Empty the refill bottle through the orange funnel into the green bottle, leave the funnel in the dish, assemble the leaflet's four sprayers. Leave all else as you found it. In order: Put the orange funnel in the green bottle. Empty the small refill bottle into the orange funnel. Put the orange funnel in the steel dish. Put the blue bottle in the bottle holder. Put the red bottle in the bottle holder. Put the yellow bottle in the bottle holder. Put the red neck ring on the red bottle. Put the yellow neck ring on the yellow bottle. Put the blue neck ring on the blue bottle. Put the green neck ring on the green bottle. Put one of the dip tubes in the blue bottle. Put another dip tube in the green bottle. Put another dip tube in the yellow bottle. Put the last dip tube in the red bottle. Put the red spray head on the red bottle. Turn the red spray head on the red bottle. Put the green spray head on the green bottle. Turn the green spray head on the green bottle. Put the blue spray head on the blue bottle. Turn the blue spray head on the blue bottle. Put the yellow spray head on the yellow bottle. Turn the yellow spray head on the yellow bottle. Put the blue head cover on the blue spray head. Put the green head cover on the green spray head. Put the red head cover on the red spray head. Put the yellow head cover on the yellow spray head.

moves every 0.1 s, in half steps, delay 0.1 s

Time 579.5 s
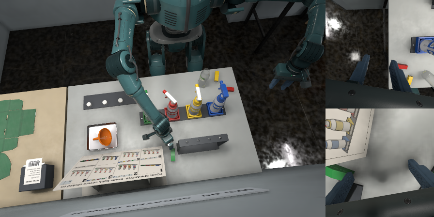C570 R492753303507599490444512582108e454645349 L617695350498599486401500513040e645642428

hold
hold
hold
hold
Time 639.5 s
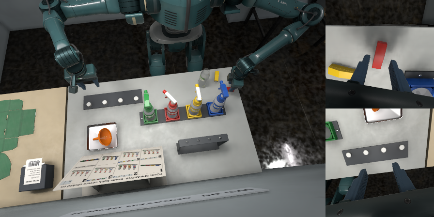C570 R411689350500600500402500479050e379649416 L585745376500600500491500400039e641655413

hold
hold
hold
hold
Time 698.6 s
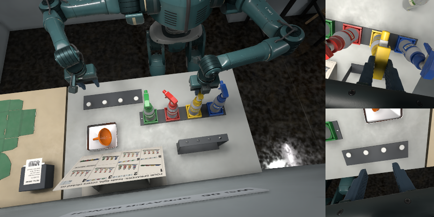C570 R412689350500600500402500479050e379649416 L531696344500600500599500511021e602641371

L500508502
L500508502
L500508502
L500508500
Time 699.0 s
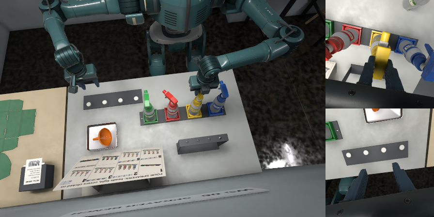C570 R412689350500600500402500479050e379649416 L531698345500600500599500511021e602642371

L500508500
L500506500
L500506500
L500506500
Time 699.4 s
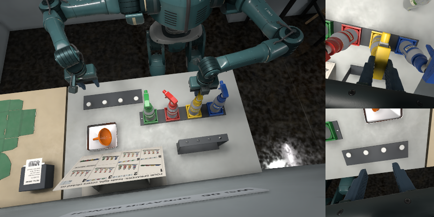C570 R412689350500600500402500479050e379649416 L531699345500600500599500511021e602642371

L500508500
L500506500
L500506500
L500506500
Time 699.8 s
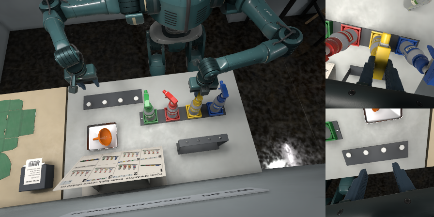C570 R412689350500600500402500479050e379649416 L531700345500600500599500511021e602643371

L502508500
L500506500
L500506500
L500506500
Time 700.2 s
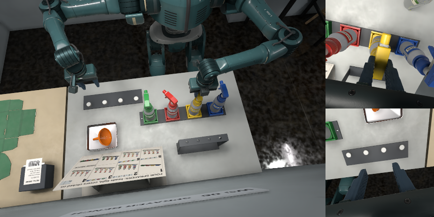C570 R412689350500600500402500479050e379649416 L531702345500600500599500511021e602644371

L500508500
L500508500
L500500500
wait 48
L500496500
L500494502
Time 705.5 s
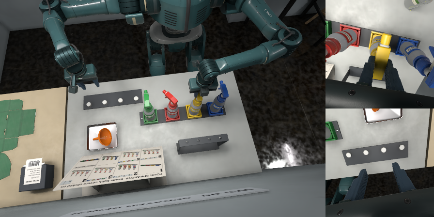C570 R412689350500600500402500479050e379649416 L531702345500600500599500511021e602644371

hold
L500498500
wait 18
L500500500
L500502500
hold
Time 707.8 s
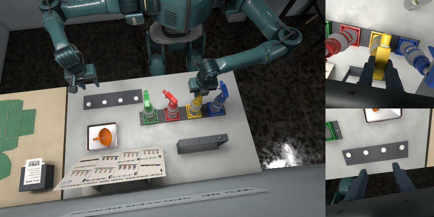C570 R412689350500600500402500479050e379649416 L531702345500600500599500511021e602644371

L500502500
L500502500
hold
hold
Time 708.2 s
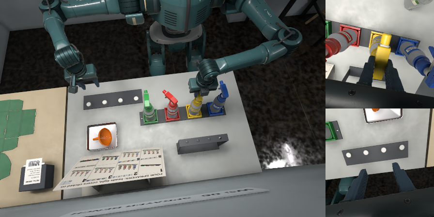C570 R412689350500600500402500479050e379649416 L531702345500600500599500511021e602644371

hold
hold
L500500500500500500516
hold
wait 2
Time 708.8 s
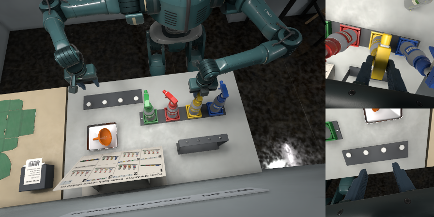C570 R412689350500600500402500479050e379649416 L531702345500600500599500511032e602644371

hold
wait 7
L500496500
L500494500
L500488500
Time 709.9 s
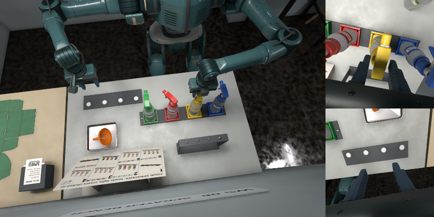C570 R412689350500600500402500479050e379649416 L531702345500600500599500511037e602644371

L500480500
L500466500
L502458498500500500505
L512454504
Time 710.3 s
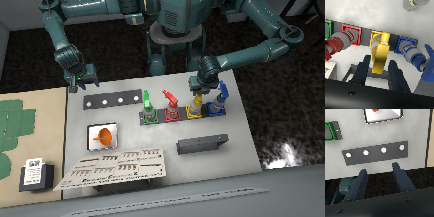C570 R412689350500600500402500479050e379649416 L531697345500600500599500511037e602642371

L523454509
L538462515
L552472519
L570484523
